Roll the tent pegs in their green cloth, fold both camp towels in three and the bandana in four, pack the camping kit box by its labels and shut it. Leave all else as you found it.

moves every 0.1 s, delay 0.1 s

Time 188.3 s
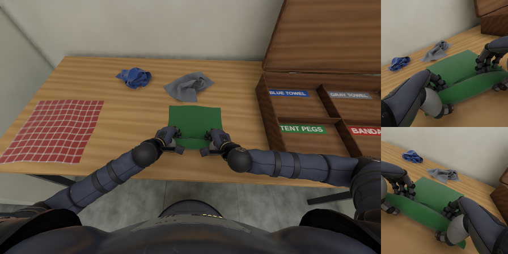C558 R516651323468594513504488599039t516517624i521569626m504573626r487570622l472567609e610598277 L485651325533594510496512401038t515482625i521432625m504426626r487436621l472434609e400619253 E500558

R500499502490500500500 L500500502490499500500
R500498502490500500500 L500499502490500501500
R500499502490500501500 L500499501490500501500
R500499502491500501500 L500499501490500500500
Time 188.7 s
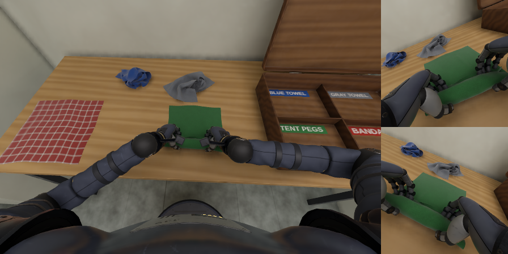C558 R516650323467595499504502600039t516517625i521569626m504573626r487570622l472567609e610594280 L485650325532595497496499400038t515482625i521432625m504426626r487436621l472434609e401619258 E500558

R500499502491500500500 L500499502491500500500
R500499502491500500500 L500499502491500501500
R500499502491500500500 L500499502491500501500
R500499502491500500500 L500499502491500500500
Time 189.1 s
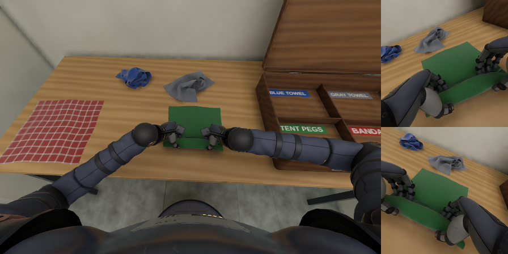C558 R516649323467594487504515599038t516518625i521569626m504573626r487570622l472567609e609592284 L485649326532594484496485401038t515482625i521432625m504427626r487436621l472434609e403618264 E500558

R500499502491500501500 L500499502491500500500
R500499503492500501500l500499500 L500499503491500500500
R500498503492500500500t499502500i500499500m500498500 L500499503492500500500i500501500m500502500r500501500l500501500e503496513
R500498503492500500500 L500499503492500501500
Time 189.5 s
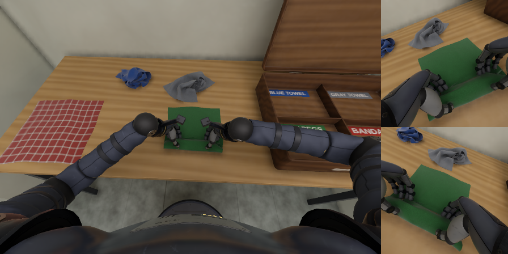C558 R516649324467591475503528596034t515521625i521568626m504570625r487569622l472566609e608590286 L485649326532591472496472404034t515481625i521432625m504430625r487436621l472434609e405617269 E500558

R500498503492500500500l501499500 L500499503492500501500r500501500l500501500
R500499503492500501500t500502500i500499500m500498500l501498500e497493508 L500499503492500500500t500498499i500501500m500501500r500501500l500501500
R500499503492500501500t500499500i500505500m500503500r500504500l500509500 L500499503492500500500m500501500
R500499503492500500500l500509500 L500499503493500500500t500499500i500495500m500496500r500490500l500490500
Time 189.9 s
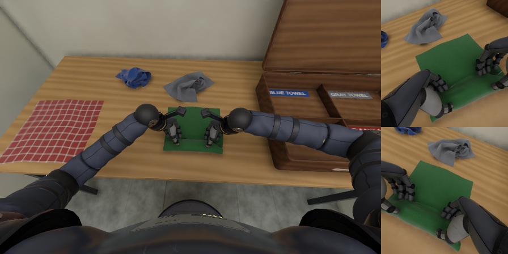C558 R516648325466587464503540592031t515522625i521568626m504569626r487570622l473567610e607587289 L485648327531587461496460408031t515479624i521433625m504431625r487438621l472436609e407615273 E500558

R500499503492500500500l500508500 L500499503493500501500m500496500
R500499503492500500500 L500499503492500501500
R501500503492500500500 L500499503492500500500
R500499503492500500500 L500499503492500500500
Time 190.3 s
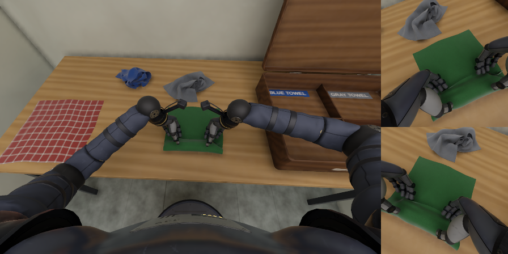C558 R516647326466582453503551586036t515521625i521572626m504572625r487573622l472574610e605586292 L485647328531582451497450414036t515479624i521428625m504428625r487428621l472426609e410614278 E500558

R500499503493500501500 L501500502492500500500
R500499502493500501500 L500499502493500501500
L500499501496500501500
hold
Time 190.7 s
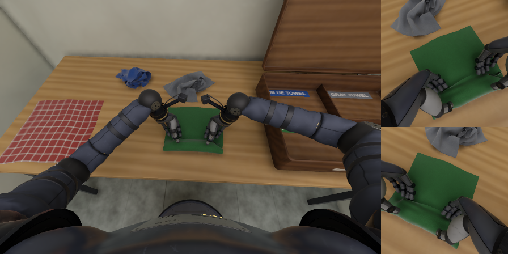C558 R516647326465576446503559581036t515521625i521572626m504572626r487573622l472574610e604586293 L485647328530577443497441419036t515479624i521428625m504428625r487428621l472426609e413614281 E500558

R500500500 L500500500
hold
hold
R500499502502500500500 L500499502503500500500
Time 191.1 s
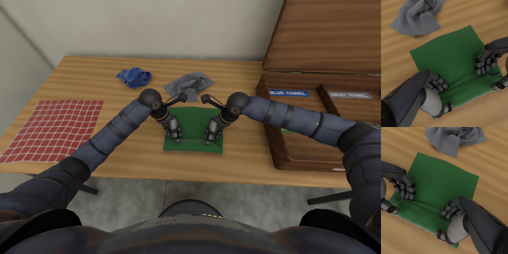C558 R516647326465577446503559581036t515521625i521572626m504572626r487573622l472574610e604586294 L485647329530577443497441419036t515479624i521428625m504428625r487428621l472426609e413614281 E500558

R500498503505500500500 L500497503505500499500
R500497503507500499500 L500497503506500499500
R500497503508500499500 L500497503507500500500
R500493504509500500500 L500493504509500500500
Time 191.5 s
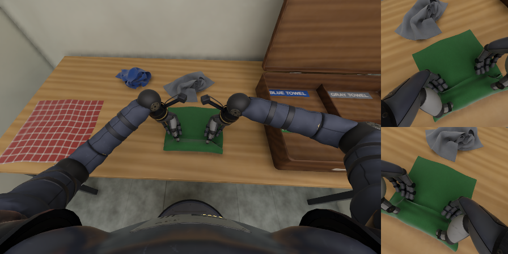C558 R516646328466582453503551586036t515521625i521572626m504572626r487573622l472574610e605586293 L485646331531581451497449414036t515479624i521428625m504428625r487427621l472426609e411614280 E500558

R501489504510500500500 L500489504511500499500
R500487504511500500500 L500488503511500499500
R500487503512500499500 L500487503511500500500
R500487504512500499500 L500487504512500500500
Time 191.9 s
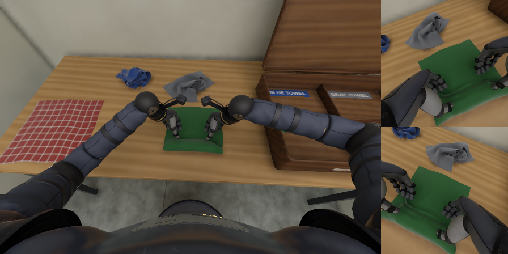C558 R516641331466588468503535593036t515521625i521573626m504572626r487573622l472574610e607585292 L485641333531588465496464407036t515479624i521428625m504428625r487427621l472426609e409614278 E500558

R500488504510500500500e504496498 L500488504511500499500
R500493502506500500500e503495500 L501493502506500499500
L500498501502500500500
L500500500
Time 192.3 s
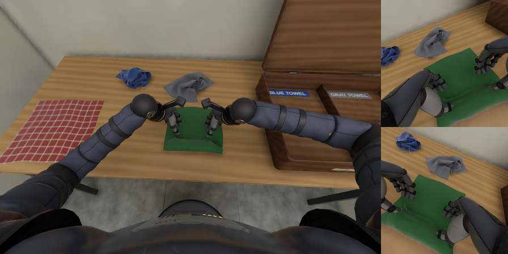C558 R516638332467591477503526597036t515521625i521572626m504572626r487573622l472574610e608583291 L485638334532591474496474403036t515479624i521428625m504428625r487427621l472426609e407613277 E500558

hold
hold
hold
R503498504503494498500 L498499504503506502500
R505497509506487496500 L495497508506513503500
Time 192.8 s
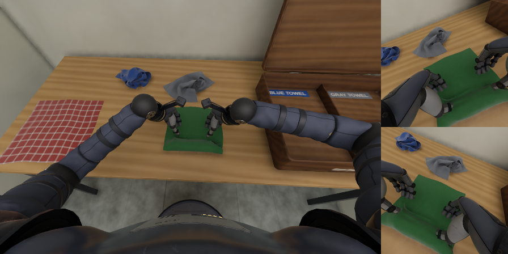C558 R516638332467592477502526597036t515521625i521572626m504572626r487573622l472574610e608583291 L485638334531592474495475403036t515479624i521428625m504428625r487427621l472426609e407613277 E500558

R506496510507485496500 L494496510507515503500
R506496510507485496500 L494496510507515503500
R507496510507485496500 L494496510507515504500
R507496509507485496500 L494496510508515504500
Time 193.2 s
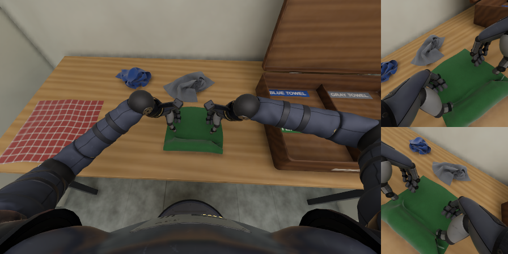C558 R519636337478596480481516597036t515521625i521572626m504572626r487573622l472574610e610579291 L482636339521595478474484405036t515479624i521428625m504428625r487427621l472426609e403609280 E500558

R507496509507485496500 L495496509508515503500
R506497509507485496500 L494497509507515503500
R506496510507485496500 L494497509507515504500
R507496510506485496500 L494496509507515504500
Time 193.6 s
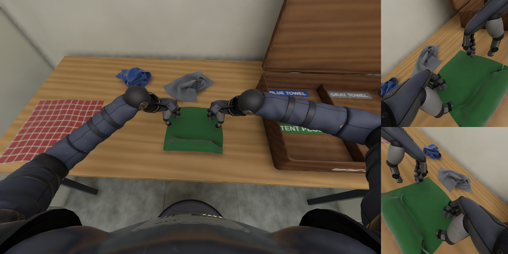C558 R523635341488598487460507591036t515521625i521572626m504572626r487573622l472574610e612576291 L479635343511598486453492412036t515479624i521428625m504428625r487427621l472426609e400605282 E500558

R507497509506485496500 L494496509507515503500
R507497509507485496500 L494496509507515503500
R507496509507485496500e503489501 L494497509507515504500
R506496508507486496500 L494497509507514503500
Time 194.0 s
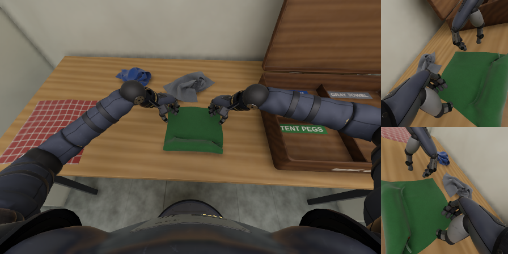C558 R526634346497600495440502580036t515521625i521572626m504572626r487573622l472574610e613572292 L476634348503600495434498425036t515479624i521428625m504428625r487427621l472426609e397601284 E500558

R504498505504491497500 L496498505504509502500
R501500502501497499500 L499499501
hold
hold
